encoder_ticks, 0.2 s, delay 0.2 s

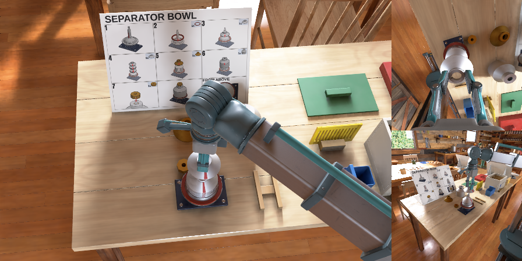R joints 44 97 118 129 0 -97 150, 558 -484 1013, 0 0 -100, -24 -97 0, 37. Torso joints 664. Camera 652 -24 1942, -8 -50 -86, -99 11 2
2544,3152,118,129,2049,943,3755,37,664

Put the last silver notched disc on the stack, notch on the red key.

2544,3129,117,128,2049,966,3754,0,664
